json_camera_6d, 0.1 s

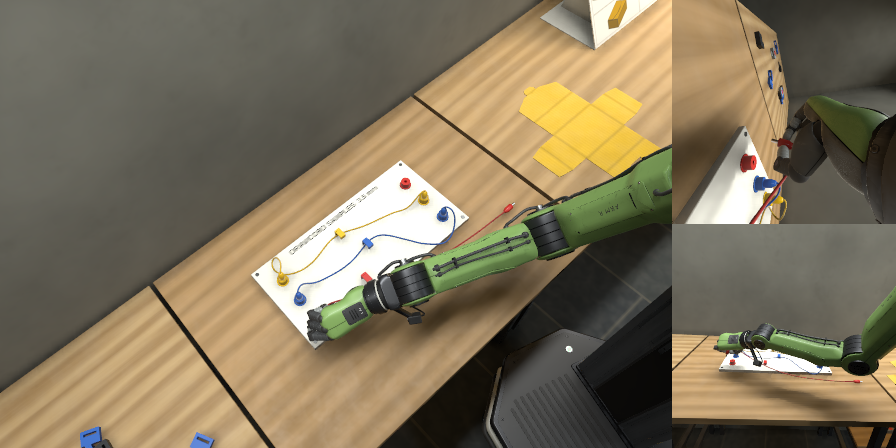R -41 191 1079, -61 7 79, -65 54 -54, 3, tips 18 33 106, 19 58 108, 7 44 67, -10 42 59. Base. Camera 1104, -6 -50 -86
{"arm": {"position": [-0.041, 0.191, 1.079], "rotation": [0.460, 0.842, 0.283, -0.646, 0.536, -0.544], "gripper": 0.003, "thumb": [0.018, 0.033, 0.106], "index": [0.019, 0.058, 0.108], "middle": [0.007, 0.044, 0.067], "ring": [-0.010, 0.042, 0.059]}, "base": [0.000, 0.000, 0.000]}

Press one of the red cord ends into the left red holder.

{"arm": {"position": [-0.043, 0.184, 1.085], "rotation": [0.472, 0.791, 0.390, -0.604, 0.612, -0.511], "gripper": 0.000, "thumb": [0.018, 0.036, 0.105], "index": [0.019, 0.054, 0.106], "middle": [0.007, 0.044, 0.067], "ring": [-0.010, 0.042, 0.059]}, "base": [0.000, 0.000, 0.000]}
